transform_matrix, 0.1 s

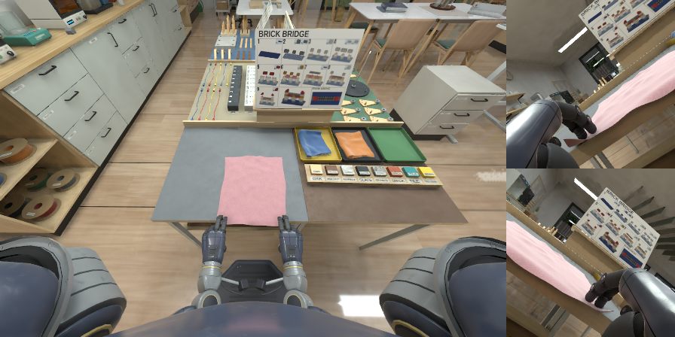R 290 -108 -16, 69 0 -73, 73 0 69, 65, tips 15 6 124, 24 87 125, 6 87 125, -10 41 66, -22 39 59. L 289 114 -15, 69 0 -73, -73 0 -69, 65, tips 15 -7 124, 24 -87 126, 7 -86 125, -10 -40 66, -21 -39 60. Base. Head 0 54. Camera 102 0 644, 58 0 -81, 0 -100 0
right matrix: -0.002 0.727 0.687 0.290 1.000 0.002 0.001 -0.108 -0.001 0.687 -0.727 -0.016; gripper: 0.065; thumb: 0.015 0.006 0.124; index: 0.024 0.087 0.125; middle: 0.006 0.087 0.125; ring: -0.010 0.041 0.066; little: -0.022 0.039 0.059
left matrix: 0.001 -0.727 0.686 0.289 -1.000 -0.001 0.001 0.114 0.000 -0.686 -0.727 -0.015; gripper: 0.065; thumb: 0.015 -0.007 0.124; index: 0.024 -0.087 0.126; middle: 0.007 -0.086 0.125; ring: -0.010 -0.040 0.066; little: -0.021 -0.039 0.060
base: 0.000 0.000 0.000
head: 0.001 0.949

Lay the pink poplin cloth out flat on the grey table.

right matrix: -0.003 0.732 0.681 0.289 1.000 0.004 0.001 -0.108 -0.002 0.681 -0.732 -0.018; gripper: 0.062; index: 0.023 0.083 0.125; middle: 0.006 0.084 0.125; little: -0.021 0.039 0.059
left matrix: 0.001 -0.731 0.683 0.287 -1.000 -0.001 0.001 0.114 0.000 -0.683 -0.731 -0.016; gripper: 0.062; index: 0.024 -0.083 0.125; middle: 0.007 -0.085 0.125; little: -0.022 -0.039 0.060
